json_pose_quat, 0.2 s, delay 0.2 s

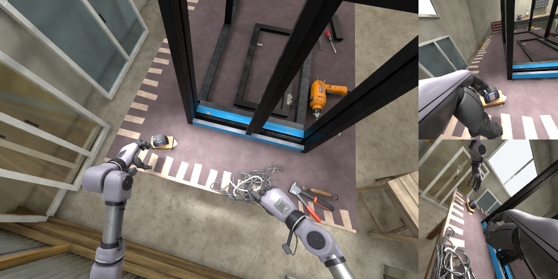R 270 -189 189, 39 14 -91, 61 70 37, 0, tips 33 78 95, 26 110 122, 5 40 64, -11 38 58, -27 36 54. L 426 242 182, 6 -41 -91, -99 -14 0, 69, tips 15 -5 125, 24 -89 126, 5 -89 126, -15 -89 122, -37 -89 109. Base. Camera 216 -1 908, 36 0 -93, -1 -100 0
{"right": {"position": [0.270, -0.189, 0.189], "rotation": [0.159, 0.362, 0.908, 0.138], "gripper": 0.000, "thumb": [0.033, 0.078, 0.095], "index": [0.026, 0.110, 0.122], "middle": [0.005, 0.040, 0.064], "ring": [-0.011, 0.038, 0.058], "little": [-0.027, 0.036, 0.054]}, "left": {"position": [0.426, 0.242, 0.182], "rotation": [0.139, 0.738, -0.640, 0.162], "gripper": 0.069, "thumb": [0.015, -0.005, 0.125], "index": [0.024, -0.089, 0.126], "middle": [0.005, -0.089, 0.126], "ring": [-0.015, -0.089, 0.122], "little": [-0.037, -0.089, 0.109]}, "base": [0.000, 0.000, 0.000]}

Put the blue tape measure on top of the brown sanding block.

{"right": {"rotation": [0.160, 0.362, 0.908, 0.138], "thumb": [0.034, 0.079, 0.095], "index": [0.026, 0.110, 0.121], "middle": [0.005, 0.040, 0.063]}, "left": {"position": [0.412, 0.238, 0.189], "rotation": [0.142, 0.737, -0.641, 0.162], "index": [0.025, -0.089, 0.126], "ring": [-0.015, -0.088, 0.122], "little": [-0.036, -0.088, 0.109]}}
